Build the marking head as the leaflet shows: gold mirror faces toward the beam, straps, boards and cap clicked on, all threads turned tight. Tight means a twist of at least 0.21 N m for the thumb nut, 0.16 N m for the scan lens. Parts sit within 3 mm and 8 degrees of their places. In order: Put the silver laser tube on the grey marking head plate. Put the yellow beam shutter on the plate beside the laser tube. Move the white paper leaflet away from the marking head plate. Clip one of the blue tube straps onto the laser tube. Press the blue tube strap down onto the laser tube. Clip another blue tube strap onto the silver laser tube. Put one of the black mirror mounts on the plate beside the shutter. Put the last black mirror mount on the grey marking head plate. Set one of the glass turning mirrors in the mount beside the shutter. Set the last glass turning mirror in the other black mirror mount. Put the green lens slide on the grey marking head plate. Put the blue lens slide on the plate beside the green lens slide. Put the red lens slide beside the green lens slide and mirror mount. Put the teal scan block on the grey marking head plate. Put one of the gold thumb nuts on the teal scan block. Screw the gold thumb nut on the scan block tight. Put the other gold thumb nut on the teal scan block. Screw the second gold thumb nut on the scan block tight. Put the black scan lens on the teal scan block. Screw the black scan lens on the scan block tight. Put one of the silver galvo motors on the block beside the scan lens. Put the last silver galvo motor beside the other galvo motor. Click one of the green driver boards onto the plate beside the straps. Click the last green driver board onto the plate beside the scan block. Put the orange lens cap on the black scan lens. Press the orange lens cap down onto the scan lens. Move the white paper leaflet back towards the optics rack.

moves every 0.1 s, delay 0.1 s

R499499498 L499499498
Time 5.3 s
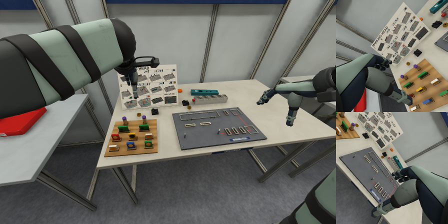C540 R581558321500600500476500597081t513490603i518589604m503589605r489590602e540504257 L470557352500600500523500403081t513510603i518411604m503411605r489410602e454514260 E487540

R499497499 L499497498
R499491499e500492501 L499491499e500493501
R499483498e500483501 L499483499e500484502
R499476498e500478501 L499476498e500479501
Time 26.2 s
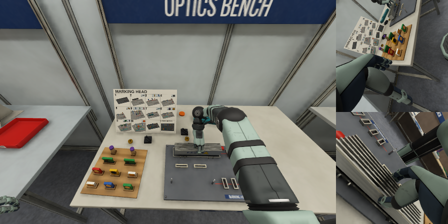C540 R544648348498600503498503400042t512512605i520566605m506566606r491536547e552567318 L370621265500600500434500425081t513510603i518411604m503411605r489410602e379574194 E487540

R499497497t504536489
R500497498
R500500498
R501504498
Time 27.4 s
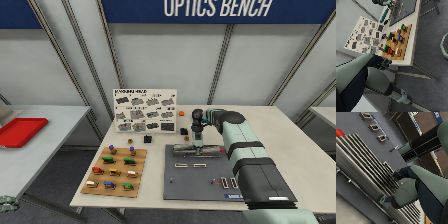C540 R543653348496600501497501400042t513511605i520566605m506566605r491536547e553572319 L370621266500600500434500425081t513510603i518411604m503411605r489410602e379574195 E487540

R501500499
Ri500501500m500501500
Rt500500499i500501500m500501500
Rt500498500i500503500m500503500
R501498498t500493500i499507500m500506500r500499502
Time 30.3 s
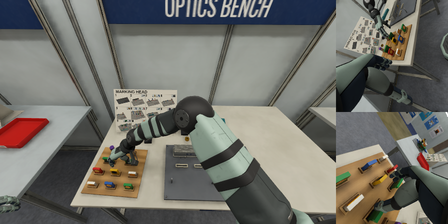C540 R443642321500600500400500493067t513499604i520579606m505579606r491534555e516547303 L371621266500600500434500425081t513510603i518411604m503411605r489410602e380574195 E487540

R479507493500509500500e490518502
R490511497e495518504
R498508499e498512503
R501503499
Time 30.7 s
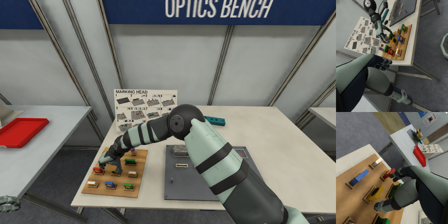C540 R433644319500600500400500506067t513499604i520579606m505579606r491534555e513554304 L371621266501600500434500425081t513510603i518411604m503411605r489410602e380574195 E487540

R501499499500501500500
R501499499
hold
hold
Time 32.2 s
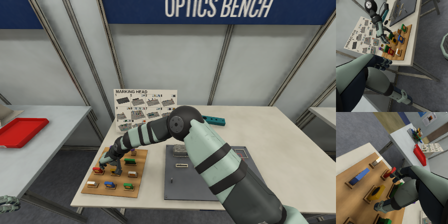C540 R433645319500600500400500507065t513498605i519581606m505571604r491534555e513554304 L371621266500600500434500425081t513510603i518411604m503411605r489410602e380574195 E487540

Rt500493498i495506498m501472465
Rm501488476
hold
Rt500499500m500499495
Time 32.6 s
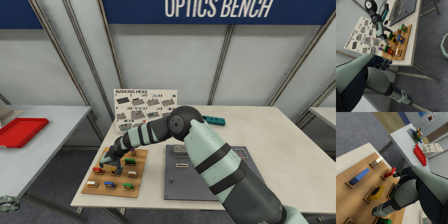C540 R433645319500600500400500507060t513490603i513588604m505537567r491534555e513554304 L371621266500600500434500425081t513510603i518411604m503411605r489410602e380574195 E487540

Rm500500496
hold
hold
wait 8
R502509499t500508502i500491502
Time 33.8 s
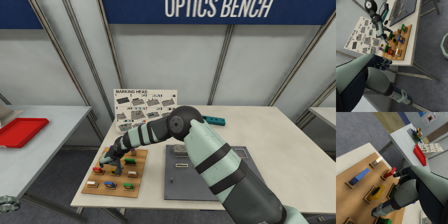C540 R433645319500600500400500507061t513489603i513588604m505537563r491534555e513554304 L371621266500600500434500425081t513510603i518411604m503410605r489410602e380574195 E487540

R502520499500501501500t500512502i500488502e497519505
R502524499t500513501i500486501e500523507
R503520500501501500500t500511500i500490500e500519505
R503511500t500508500i500496500e499513503
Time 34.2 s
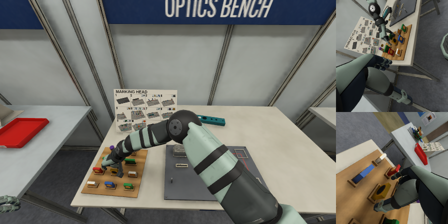C540 R433652319500600500400500508044t513500605i513576606m505537563r491534555e513560306 L371621266500600500434500425081t513510603i518411604m503411605r489410602e380574195 E487540

R502503499t500502500i500497500e499506501
Rt500501500e499502500
Rt500508499i500490499m500500498r500500499
Rt500501500i500498500m500500499r501500500
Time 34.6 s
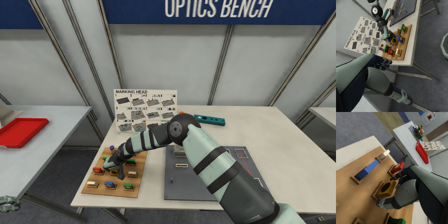C540 R434655319500600500400500509035t513507605i513571605m505537563r491534555e513563307 L371621266500600500434500425081t513510603i518411604m503411605r489410602e380574195 E487540

Rt500502500i500497500m500500501r501500500
Rt500503500i500496500m500500501r500500501
hold
Rt500504500i500495500
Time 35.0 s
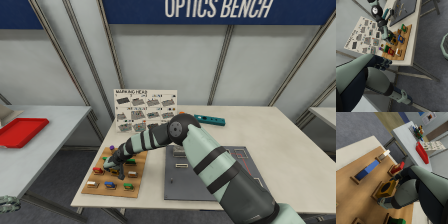C540 R434656319500600500400500508028t513511605i513565605m505537562r492534555e513563307 L371621266500600500434500425081t513510603i518411604m503411605r489410602e380574195 E487540

Rt500505500i500496500
Ri500496500
Rt500502500i500499500
Rt500507499i500493499m500500499r500500498
Rt501513497i501488497m500500497
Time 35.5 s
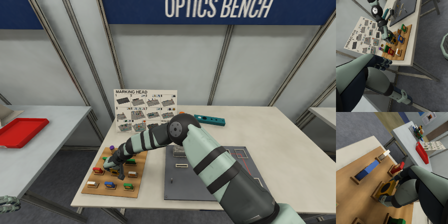C540 R434656319500600500400500508022t513515605i513561605m505537562r492534556e513563307 L371621266500600500434500425081t513510603i518411604m503411605r489410602e380574195 E487540

Rt501514497i502486496r500500497
Rt501515497i502485496m500500497
R501498499m500500497r500500498
R501493499r500500498
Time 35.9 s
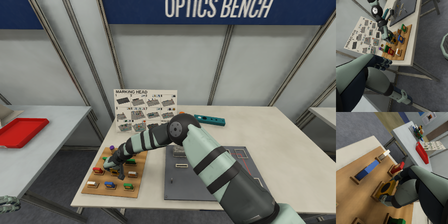C540 R434656319500600500400500508020t513516604i513559605m505537559r492534553e513563307 L371621266500600500434500425081t513510603i518411604m503411605r489410602e380574195 E487540

R502486500m500500497r500500498
R502481499
R502480498m500500498r500500498
R502486498m500500498r500500498
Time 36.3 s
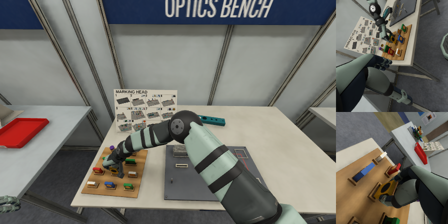C540 R434651319500600501400500509020t513516604i513559605m505537556r492534551e514559306 L371621266500600500434500425081t513510603i518411604m503410605r489410602e380574195 E487540

hold
Rm500501498r500501498
hold
R502498499
R505488499500501500500
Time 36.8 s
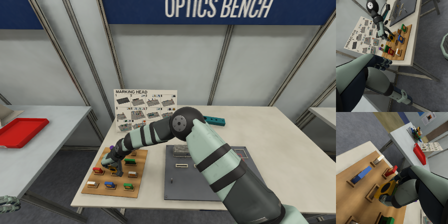C540 R434648319500600500400500509020t513516604i513559605m505538553r492535548e515557306 L371621266500600500434500425081t513510603i518411604m503411605r489410602e380574195 E487540

R511477500500503500500r500501499
R528472505500508500500
R545475508500512500500
R556484511500515500500
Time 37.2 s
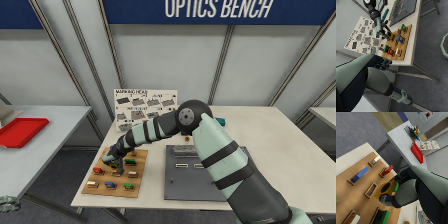C540 R439640320500600500401500514020t513516604i513559605m505538553r492536547e521549306 L371622266501600500434500425081t513510603i518411604m503411605r489410602e380574195 E487540

R560493513500516500500
R563498512499517500500
R564500511499518500500
R565501511500518500500e546492501
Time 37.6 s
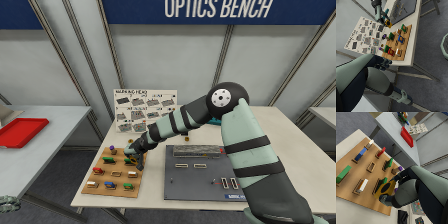C540 R463636325500600500407500537020t513516604i513559605m505538553r492536547e538540308 L371621266500600500434500425081t513510603i518411604m503411605r489410602e380574195 E487540

R565501512500518499500e546495499
R566500511500518499500
R566499510500518500500
R566499511500517500500
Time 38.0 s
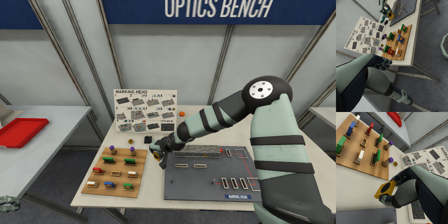C540 R491636331500600500420500560020t513516604i513559605m505538553r492536547e559536307 L370621266501600500434500425081t513510603i518411604m503411605r489410602e379574195 E487540

R566499511500517499500
R565498511500518499500
R564497511499518499500
R564497511500518500500e545506476
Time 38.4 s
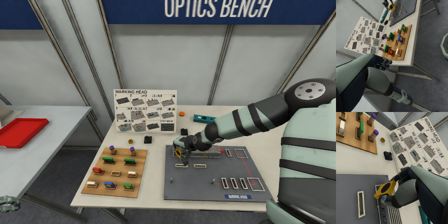C540 R518636335500600500438500579020t513516604i513559605m505538553r492536547e579535301 L370621266501600500434500425081t513510603i518411604m503411605r489410602e379574195 E487540

R565498509500518500500e545509473
R566501509500518499500e541511472
R566502510500518499500
R565501510500518500500
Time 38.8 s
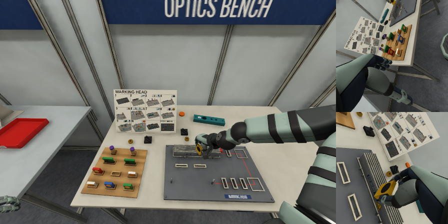C540 R545635340500600499461501592020t513516604i513559605m505538553r492536547e598539289 L370621266501600500434500425081t513510603i518411604m503411605r489410602e379574195 E487540

R563500510500518500500
R561502510500517499500
R558506508499516499500e504497490
R551515508500514500500e493492504
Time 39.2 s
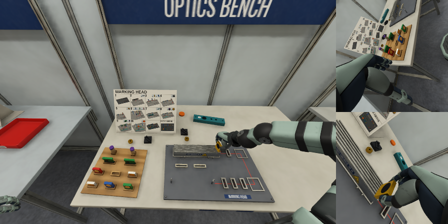C540 R572636345500600499486501599020t513516604i513559605m505538553r492536547e610543278 L370621266500600500434500425081t513510603i518411604m503411605r489410602e379574196 E487540

R541521509500512499500e488495515
R525523506500507499500e493506516
R511520502500503500500e500511511
R503512499
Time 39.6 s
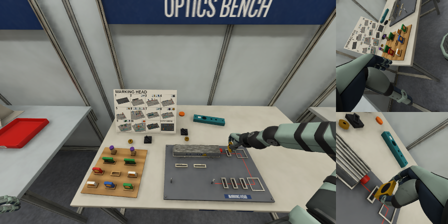C540 R589644348500600498503502600020t513516604i513559605m505538553r492536547e607542281 L370621266500600500434500425081t513510603i518411604m503411605r489410602e379574195 E487540

R501504498
hold
hold
hold
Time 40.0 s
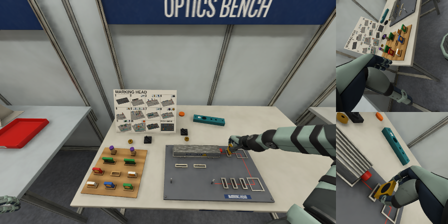C540 R590648348500600498504502600020t513516604i513559605m505538553r492536547e607544283 L370621266500600500434500425081t513510603i518411604m503411605r489410602e379574195 E487540

hold
R500499499
R499499499
hold
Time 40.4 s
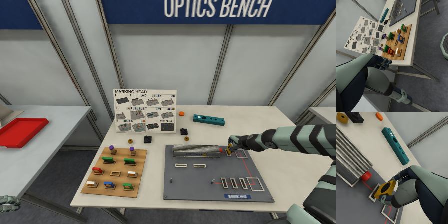C540 R589648348500600498504502600020t513516604i513559605m505538553r492536547e607544283 L370621266500600500434500425081t513510603i518411604m503411605r489410602e379574195 E487540

hold
hold
R502500500501500500500
R503501500502500499500
R503504500
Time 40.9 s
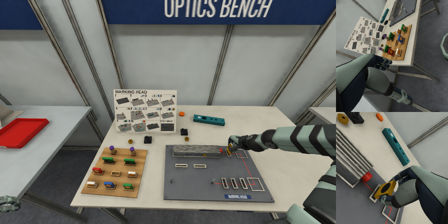C540 R589648348500600498504501600020t513516604i513559605m505538553r492536547e607545283 L370621266500600500434500425081t513510603i518411604m503411605r489410602e379574195 E487540

R502507499
R501508499
R500508499
R501509499
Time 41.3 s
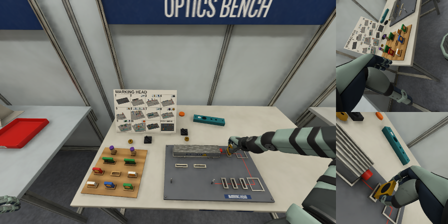C540 R590650349501600500504500600020t513516604i513559605m505538553r492536547e608547284 L370621266500600500434500425081t513510603i518411604m503411605r489410602e379574195 E487540

R501509498
R501506499
hold
hold
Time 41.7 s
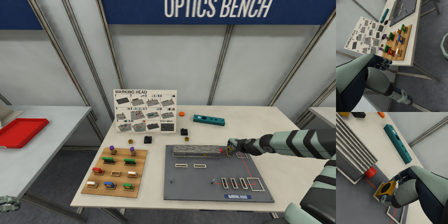C540 R590654349501600500504500600020t513516604i513559605m505538553r492536547e608549285 L370621266500600500434500425081t513510603i518411604m503410605r489410602e379574195 E487540

hold
Rt501508499i501493499
Rt500499500i500499500
R501500499i500501500
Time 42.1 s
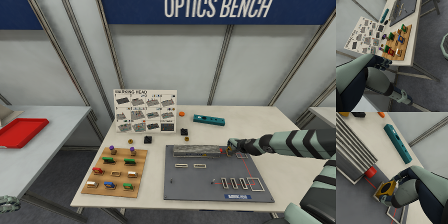C540 R590654349501600500504500600020t513516604i513560605m505538553r492536547e609549285 L370621266500600500434500425081t513510603i518411604m503411605r489410602e379574195 E487540

hold
Rt500499500i500501500
R501499499i500501500
R501493499t500495500i500505500
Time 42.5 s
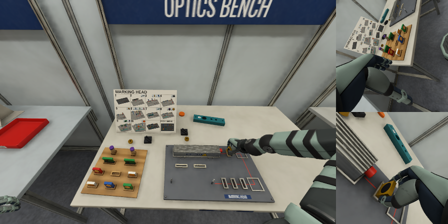C540 R590654349501600500504500600023t513514605i513561605m505538553r492536547e609550285 L370621266500600500434500425081t513510603i518411604m503411605r489410602e379574195 E487540

R501486499t500493500i500509500m500499504r500499504
R500477500i500508500m500498506
R499471500t500497500m500499507r500499504
R499474500i500502500m500500505r500499505e490479494
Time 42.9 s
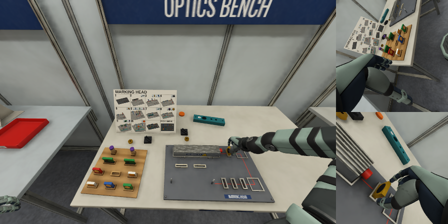C540 R590649349501600500504500600032t513508605i513569605m505536556r492535550e607545283 L370621266500600500434500425081t513510603i518411604m503411605r489410602e379574195 E487540

R500481500m500501504e488481498
R500490500r500499503e490488502
Rm500500501
Rr500500501
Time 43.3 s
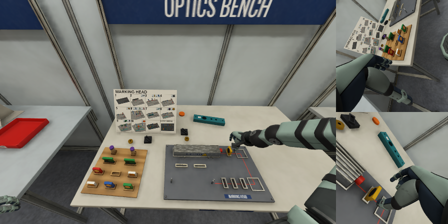C540 R590640349501600500504500600034t513507605i513571605m505537562r492534554e604537282 L370621266500600500434500425081t513510603i518411604m503411605r489410602e379574196 E487540

hold
hold
hold
B501501503
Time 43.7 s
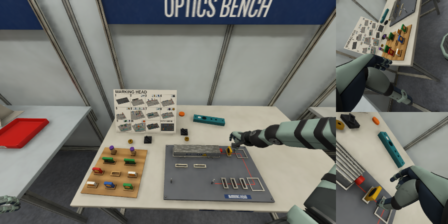C540 R590640349501600500504500600034t513507605i513571605m505537562r492534555e603537282 L370621266500600500434500425081t513510603i518411604m503411605r489410602e379574195 E487540

B504503513
B509506528
B513509543
B516512554
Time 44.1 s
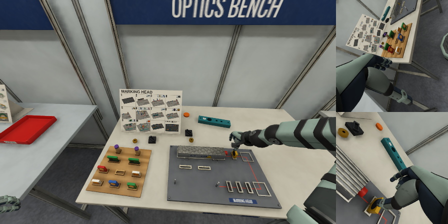C540 R589641350501600500504500600034t513507605i513571605m505537562r492534555e604537280 L370621266500600500434500425081t513510603i518411604m503410605r489410602e378574198 E487540

B519514564
B521516571
B522517574
B522517574
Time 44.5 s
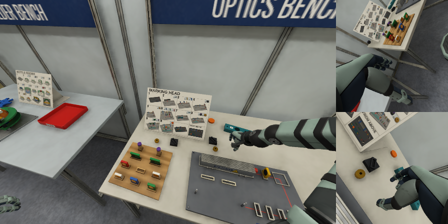C540 R590641349501600500504500600034t513507605i513571605m505537562r492534555e606537278 L370621266500600500434500425081t513510603i518411604m503411605r489410602e379574198 E487540

B521516572
B520514566
B517512556
B513510544
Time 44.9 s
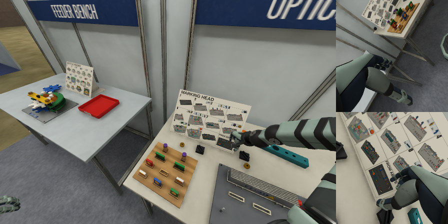C540 R590640349501600500504500600034t513507605i513571605m505537562r492534555e606537279 L370621266501600500434500425081t513510603i518411604m503411605r489410602e380574197 E487540

B509507531
B505503516
hold
hold
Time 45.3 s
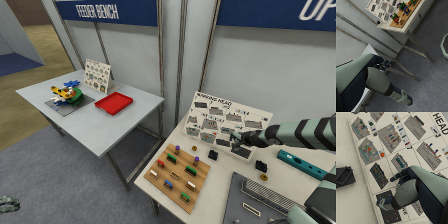C540 R590640349501600500504500600034t513507605i513571605m505537562r492534555e604537281 L370621266501600500434501425081t513510603i518411604m503411605r489410602e380574195 E487540

hold
hold
hold
hold
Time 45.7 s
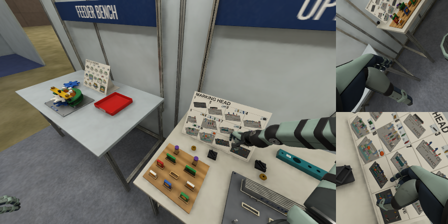C540 R590640349501600500504500600034t513507605i513571605m505537562r492534555e603537282 L370621266500600500434500425081t513510603i518411604m503411605r489410602e379574195 E487540

hold
hold
Ri500501500
Rt500498500i500504500m500500504
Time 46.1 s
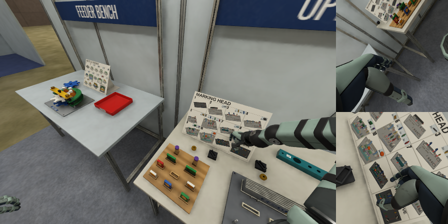C540 R590640349501600500504500600034t513507605i513571605m505537562r492534555e603537282 L370621266500600500434500425081t513510603i518411604m503411605r489410602e379574195 E487540

Rt500492501i503509501m499502520
Rt500487500i505512501m499521537
Rt500486498i505511499m500549536
Ri504509498m501549521
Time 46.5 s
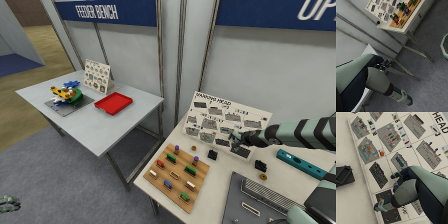C540 R590640349501600500504500600056t512497605i517583606m504547593r492534555e603537282 L370621266500600500434500425081t513510603i518411604m503411605r489410602e379574195 E487540

Rm501528505
Rm501512499
hold
Rt500499500m500504500
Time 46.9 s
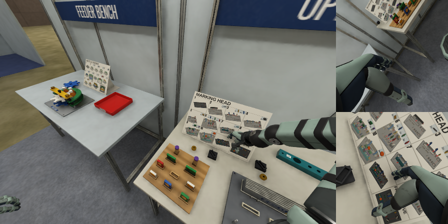C540 R590640349501600500504500600081t512490603i520590604m505587605r492534555e603537282 L370621266500600500434500425081t513510603i518411604m503411605r489410602e379574195 E487540

hold
hold
R500487499t500507502i500498501m500498500e488486500
R500472499t500511501i500494501m500494500e475470498
R500455498t500511501i500491501m500491500e461457493
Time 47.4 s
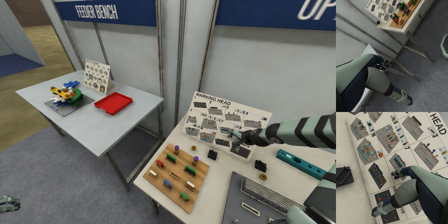C540 R589637349501600500504500600081t512493604i520589604m505589605r492534555e601535282 L370621266500600500434500425081t513510603i518411604m503410605r489410602e378574195 E487540

R500444496t500510500i500490500m500490500e450452487
R500437496i500492499m500489500e443455484
R501435500500501500500t500504500i500493499m500490500e442464485
R501438512498504500500t500504500i500496500m500495500e442477496
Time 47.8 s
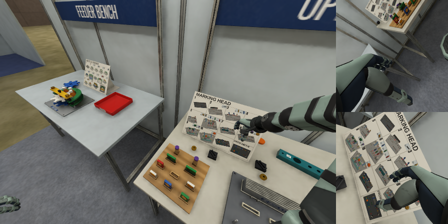C540 R590613348501600500504500600059t512504605i519576605m505576605r492534555e582516277 L370621266500600500434500425081t513510603i518411604m503411605r489410602e379574196 E487540

R501445525497507501500t500502500i500499500m500499500e448491509
R500458542495511501500t500509499i500496500m500497499r500500499e465504523
R500471553494514501500t500501500i501498500m500499500r500500501e484515533
R500485553495515502500t500504500i500497500m500497500r499500500
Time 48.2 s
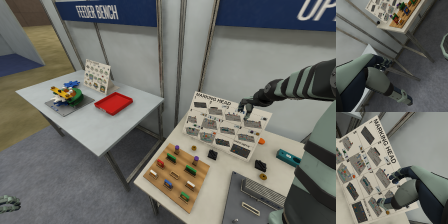C540 R590592362500600494516506599048t512510604i519571605m505571605r492534555e562511280 L370621266501600500434500425081t513510603i518411604m503410605r489410602e379574196 E487540

R501495546496514502500t500497500i501500500m500500501r500500501
R502498538497512502500
R502498533497510501500m500501500
R502499532497510501500
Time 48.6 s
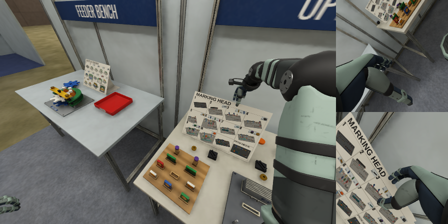C540 R589589380496599488535513593050t512509604i520571605m505571606r492534556e561521293 L370621266500600500434500425081t513510603i518411604m503410605r489410602e379574195 E487540

R501501533497509501500i499500500
R500502532498509502500
R500504530498509502500
R501509520499506501500
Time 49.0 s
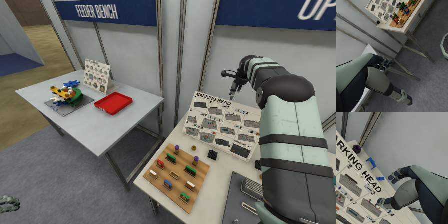C540 R589590394492598484547518586050t512508604i520571605m505571605r492534556e564535305 L370621266500600500434500425081t513510603i518411604m503410605r489410602e379574195 E487540

R503515508500503500500
R502511501
hold
R500500498
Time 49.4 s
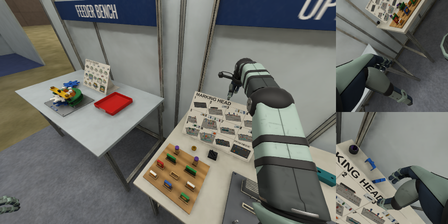C540 R589595398491598483550519584050t512508604i520571605m505571605r492534556e565545311 L370621265500600500434500425081t513510603i518411604m503410605r489410602e379574195 E487540

hold
hold
R503494499
R506487499500500501500
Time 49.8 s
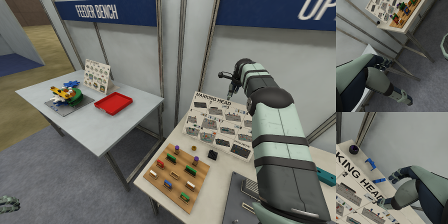C540 R589595398491598483550519584050t512508604i520571605m505571605r492534556e565545311 L370621266500600500434500425081t513510603i518411604m503411605r489410602e379574195 E487540

R505494499
R503509499
R501512499
hold
